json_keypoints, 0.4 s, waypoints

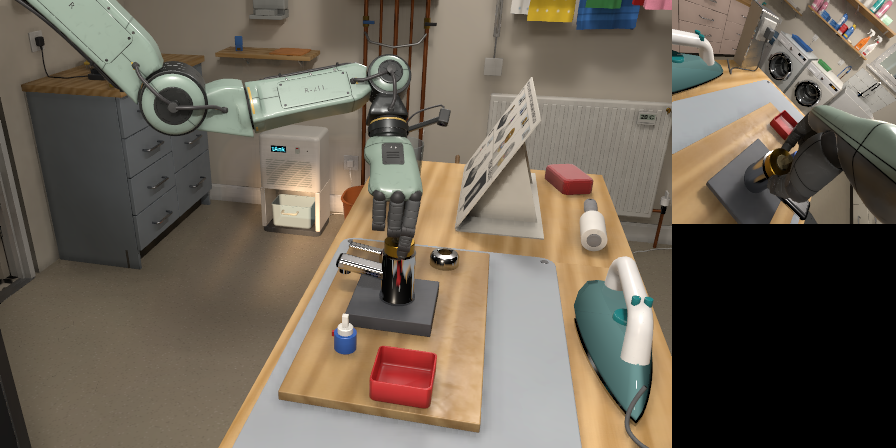R 682 -44 149, -1 0 -100, -4 -100 0, 26, tips 20 25 149, 20 87 150, 8 53 83, -13 49 73. Base. Camera 521 -963 607, 6 91 -42, 100 -6 0
{"arm": {"points": [682.7, -44.1, 268.8, 682.7, -21.0, 148.8, 680.8, -66.9, 148.8], "thumb": [19.6, 24.7, 148.6], "index": [19.9, 86.9, 149.9], "middle": [8.0, 52.5, 82.7], "ring": [-13.3, 48.6, 73.4]}, "base": [0.0, 0.0, 0.000]}

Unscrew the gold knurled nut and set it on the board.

{"arm": {"points": [682.0, -43.9, 269.1, 672.5, -31.0, 149.2, 690.3, -56.6, 149.1], "thumb": [20.8, 40.4, 146.2], "index": [22.4, 70.0, 146.7], "middle": [8.1, 52.5, 77.4], "ring": [-13.4, 50.4, 68.5]}, "base": [0.1, 0.0, 0.000]}
